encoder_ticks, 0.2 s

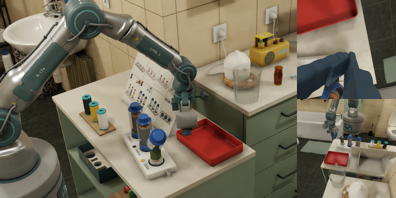R joints -9 43 92 0 45 -161, 625 100 949, 0 0 -100, -17 -99 0, 0. Torso joints 245. Base. Camera 394 -1164 1838, 7 86 -50, 99 -14 -10
1940,2543,3093,2051,2555,214,0,245,0,0,2048

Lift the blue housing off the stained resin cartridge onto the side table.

1942,2534,3093,2051,2564,212,40,245,0,0,2048
